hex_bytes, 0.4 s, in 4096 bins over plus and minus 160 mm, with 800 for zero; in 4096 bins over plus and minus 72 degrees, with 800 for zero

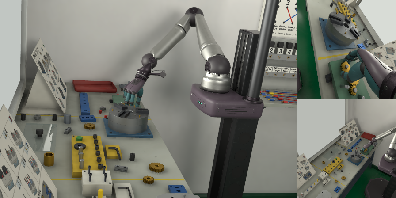R -3 594 1752, 0 100 0, -56 0 -83, 33, tips 16 24 124, 24 71 126, 6 73 125, -10 43 56, -22 42 51. Base. Camera 631, 3 30 95, 99 -11 0

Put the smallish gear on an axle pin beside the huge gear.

8037FC80F8008008009517F76F483380789E80F7FD8AC81C800800800800800800800800800
